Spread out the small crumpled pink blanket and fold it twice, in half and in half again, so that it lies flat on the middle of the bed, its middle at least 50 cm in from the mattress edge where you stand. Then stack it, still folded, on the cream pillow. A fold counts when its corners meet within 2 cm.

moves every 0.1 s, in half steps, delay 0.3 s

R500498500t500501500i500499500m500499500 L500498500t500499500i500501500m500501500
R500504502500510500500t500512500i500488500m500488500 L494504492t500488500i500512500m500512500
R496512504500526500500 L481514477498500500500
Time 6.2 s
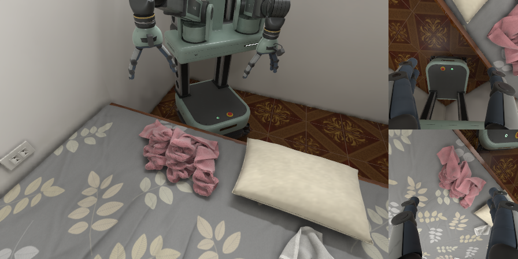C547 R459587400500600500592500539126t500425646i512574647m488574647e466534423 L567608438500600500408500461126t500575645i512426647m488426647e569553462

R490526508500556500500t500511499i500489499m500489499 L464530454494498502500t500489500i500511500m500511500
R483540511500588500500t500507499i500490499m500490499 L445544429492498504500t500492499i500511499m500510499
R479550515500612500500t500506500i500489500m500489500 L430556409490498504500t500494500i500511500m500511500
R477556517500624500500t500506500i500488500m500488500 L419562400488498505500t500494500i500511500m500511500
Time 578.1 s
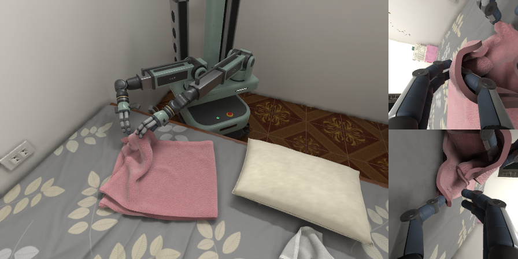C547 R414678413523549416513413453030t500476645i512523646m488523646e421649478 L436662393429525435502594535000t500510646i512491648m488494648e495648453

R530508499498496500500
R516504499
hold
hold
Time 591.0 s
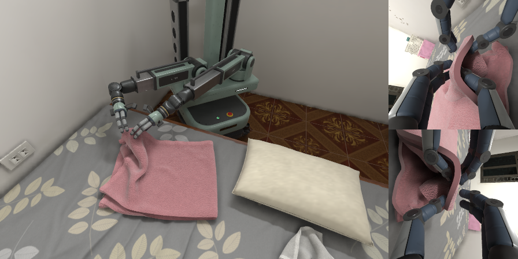C547 R417664400535531412505405469021t500481645i512518646m488519647e416646468 L429664395428525435485585550000t500510646i512492647m488494648e489649454

R502494500
R502490500
R502488500
R502486500
R502486500
R504486500
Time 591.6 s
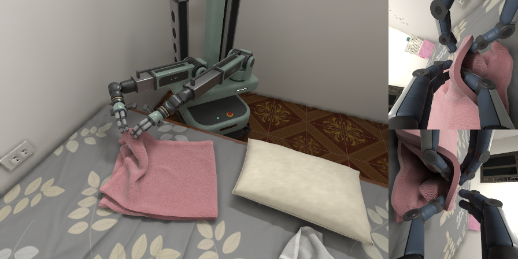C547 R417663400535531412505405469020t500480645i512518646m488518647e416646468 L429664395428525435485585550000t500510646i512492647m488494648e489649454

R504486500
R504488500
R502490500
hold
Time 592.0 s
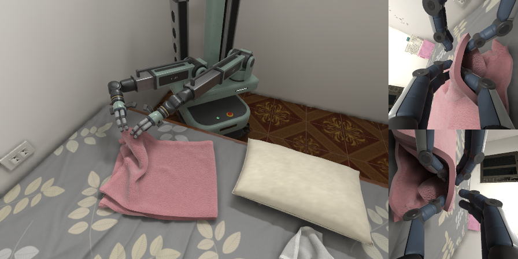C547 R417661400535531412505405469020t500480645i512518646m488518647e416644468 L429664395428525435485585550000t500510646i512492647m488494648e489649454

hold
hold
R498496500
R496496500
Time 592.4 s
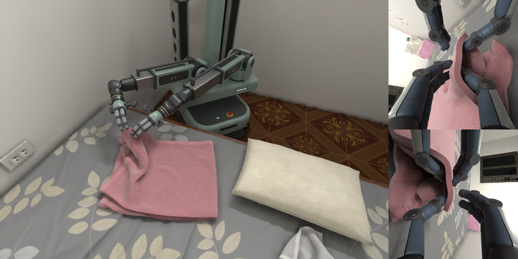C547 R417660400535531412505405469020t500480645i512518646m488518647e416643468 L429664395428525435485585550000t500510646i512492647m488494648e489649454

R496494500
R496494500
R494494500
R494494500
R498494500
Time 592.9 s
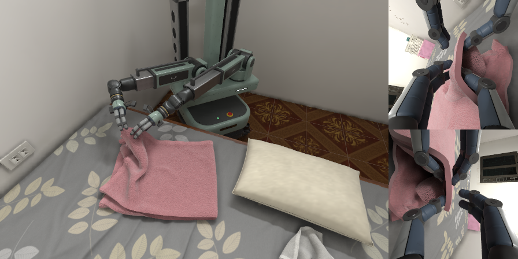C547 R417660400535531412505405469020t500480645i512518646m488518647e415643468 L429664395428525435485585550000t500510646i512492647m488494648e489649454

R504494500
R508494500
R510494500
R510494500
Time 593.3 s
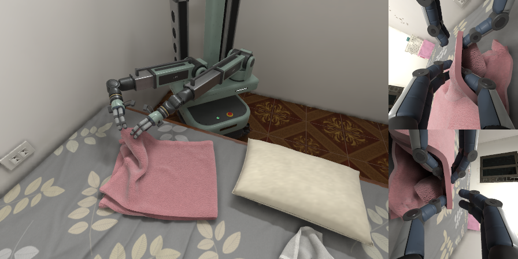C547 R416659400535531412505405469020t500480645i512518646m488518647e415643468 L429664395428525435485585550000t500510646i512492647m488494648e489649454

R508496498
R506496498
hold
hold
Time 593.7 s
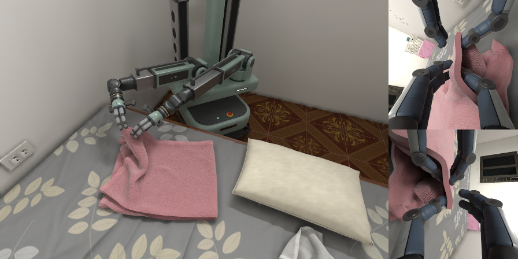C547 R417658400535531412505405469020t500480645i512518646m488518647e416642468 L429664395428525435485585550000t500510646i512492647m488494648e489649454

hold
R502498502
R500498504
R500498506
R500498506
